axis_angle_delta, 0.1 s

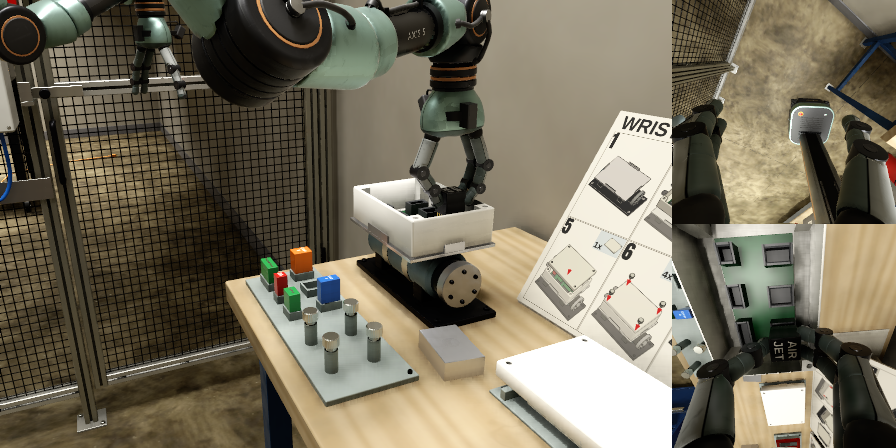R 485 -430 148, 4 -2 -100, 87 -50 4, 25, tips 0 -21 144, 12 22 146, -12 22 147. L 547 297 242, 0 0 -100, 0 -100 0, 126, tips 0 75 145, 12 -74 147, -12 -74 147. Base. Camera -212 -764 384, 74 57 -34, 61 -80 -1

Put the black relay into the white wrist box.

right position: 0.0 0.0 -0.3; gripper: 1.0; thumb: 0.0 3.1 -1.7; index: 0.0 -2.8 -1.2; middle: 0.0 -2.8 -1.2
left position: 0.0 0.0 0.0; rotation: 0.66 -0.75 0.00 0.1
base: 0.0 0.0 0.0
